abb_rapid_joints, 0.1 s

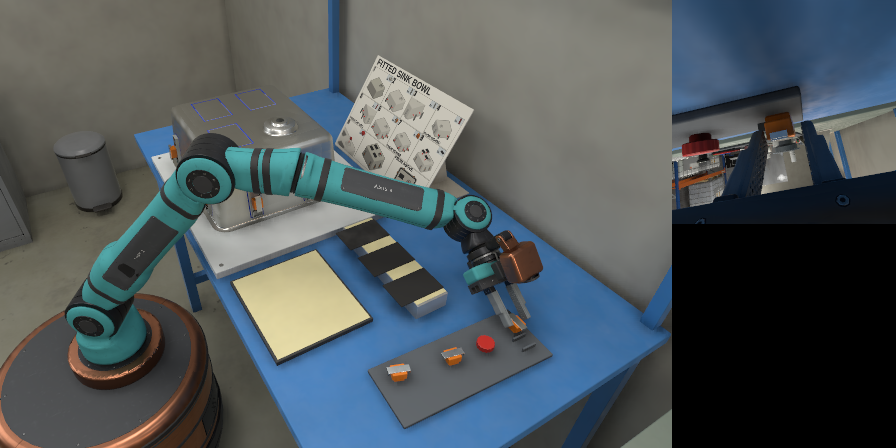R joints 49 35 70 -61 56 87, 601 -879 14, -27 -80 -53, 95 -32 0, 34. Base. Camera -126 -1105 794, 55 56 -63, 71 -70 0
MoveAbsJ [49.4,34.7,69.9,-61.1,56.0,87.0], vmax, fine, tool0;
g_MoveTo 33.7;
Set_base [0.0,0.0,0.0];

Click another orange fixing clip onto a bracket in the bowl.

MoveAbsJ [49.4,34.8,69.8,-61.0,56.1,86.8], vmax, fine, tool0;
g_MoveTo 0.0;
Set_base [0.1,0.1,0.0];
